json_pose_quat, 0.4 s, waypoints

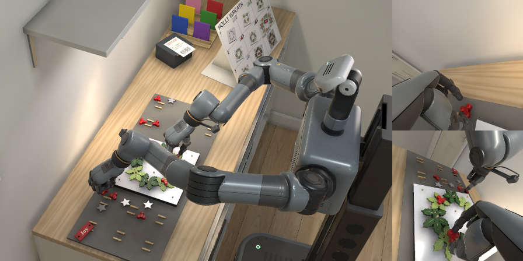R 518 -14 64, 0 0 -100, 74 67 0, 6, tips 17 31 123, 25 63 124, 6 45 63, -13 42 57. L 711 185 44, 0 0 -100, -76 -65 1, 16, tips 17 -24 123, 26 -69 124, 6 -44 75, -13 -40 66. Base. Camera 242 1154 1486, 12 -67 -73, -96 -26 7
{"right": {"position": [0.518, -0.014, 0.064], "rotation": [0.002, -0.403, -0.915, 0.000], "gripper": 0.006, "thumb": [0.017, 0.031, 0.123], "index": [0.025, 0.063, 0.124], "middle": [0.006, 0.045, 0.063], "ring": [-0.013, 0.042, 0.057]}, "left": {"position": [0.711, 0.185, 0.044], "rotation": [0.003, 0.908, -0.418, -0.001], "gripper": 0.016, "thumb": [0.017, -0.024, 0.123], "index": [0.026, -0.069, 0.124], "middle": [0.006, -0.044, 0.075], "ring": [-0.013, -0.040, 0.066]}, "base": [0.000, 0.000, 0.000]}

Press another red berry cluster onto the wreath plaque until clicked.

{"right": {"position": [0.516, -0.015, 0.062], "gripper": 0.000, "thumb": [0.019, 0.043, 0.120], "index": [0.024, 0.053, 0.121]}, "left": {"position": [0.709, 0.185, 0.036], "rotation": [0.003, 0.908, -0.419, -0.001], "index": [0.025, -0.069, 0.124], "middle": [0.006, -0.043, 0.074], "ring": [-0.013, -0.041, 0.066]}, "base": [0.000, 0.000, -0.001]}
